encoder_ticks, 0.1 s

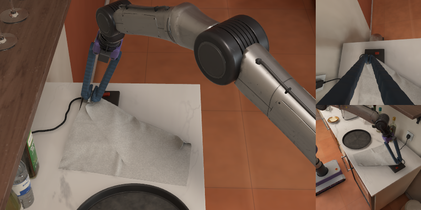R joints 48 67 45 1 43 47, 786 -843 974, 29 -31 -91, -95 6 -32, 2. Torso joints 266. Camera 508 482 2085, 3 -75 -66, -100 -3 -1
2598,2811,2556,2058,2541,2587,2,266

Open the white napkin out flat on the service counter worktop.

2599,2808,2563,2058,2529,2687,1,266
